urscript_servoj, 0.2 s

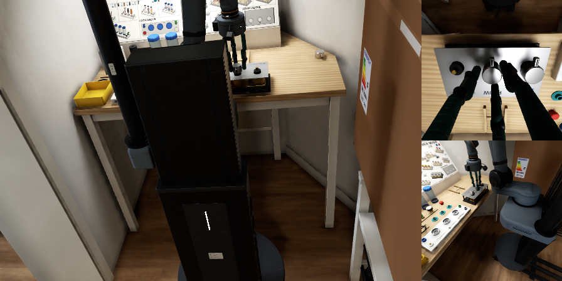R joints -6 29 8 129 -13 50 -77, 455 -83 925, 0 0 -100, -66 75 0, 44. Torso joints 709. Base. Camera -932 -225 1632, 78 17 -60, 10 -98 -15
servoj([-0.1133, 0.5106, 0.1360, 2.2532, -0.2312, 0.8714, -1.3505])
rq_move(167)
set_torso([0.709])
set_base([0.000, 0.000, 0.0000])

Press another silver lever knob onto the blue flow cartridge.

rq_move(156)
